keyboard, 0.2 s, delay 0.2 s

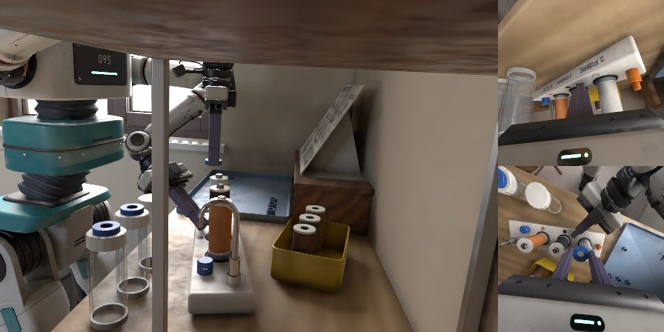R -74 174 853, 0 100 -1, -10 1 100, 39. L -94 324 822, 68 61 -42, 52 0 85, 0. Base. Camera 381, 1 21 98, 100 -5 0

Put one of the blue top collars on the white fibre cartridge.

R> d3 f10 w3 x5
